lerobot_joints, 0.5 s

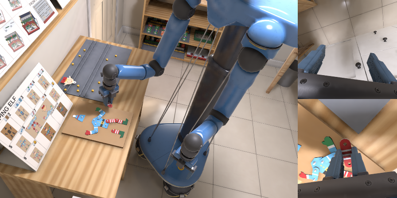R joints -1 11 104 0 -113 -93, 498 -211 64, 4 -1 -100, -100 -6 -4, 21. L joints 15 -1 117 0 -114 0, 407 303 53, 3 1 -100, -26 97 0, 94. Torso joints 679. Base. Camera 964 578 1120, -47 -49 -74, -80 58 13
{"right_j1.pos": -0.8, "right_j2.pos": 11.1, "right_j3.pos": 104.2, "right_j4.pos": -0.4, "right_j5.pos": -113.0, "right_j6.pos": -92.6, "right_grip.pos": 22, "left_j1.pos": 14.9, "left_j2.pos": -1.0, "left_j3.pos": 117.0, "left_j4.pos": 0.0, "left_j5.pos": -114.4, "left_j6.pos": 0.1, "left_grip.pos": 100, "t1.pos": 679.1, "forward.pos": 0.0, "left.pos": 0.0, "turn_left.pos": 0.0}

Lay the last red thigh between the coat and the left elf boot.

{"right_j1.pos": -13.2, "right_j2.pos": 22.3, "right_j3.pos": 86.6, "right_j4.pos": 0.3, "right_j5.pos": -108.7, "right_j6.pos": -94.2, "right_grip.pos": 10, "left_j1.pos": 14.9, "left_j2.pos": -1.0, "left_j3.pos": 117.1, "left_j4.pos": 0.0, "left_j5.pos": -114.4, "left_j6.pos": 0.1, "left_grip.pos": 100, "t1.pos": 679.1, "forward.pos": -0.1, "left.pos": -0.1, "turn_left.pos": 0.0}
